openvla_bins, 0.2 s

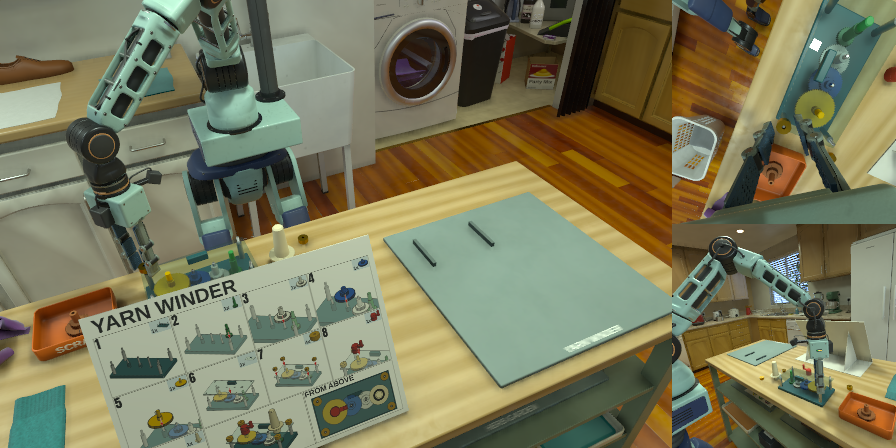R -397 79 1004, 6 79 61, 89 24 -40, 38. Base. Camera 740, -6 -79 -61

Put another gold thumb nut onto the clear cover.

128 121 122 127 110 114 69 128 128 128
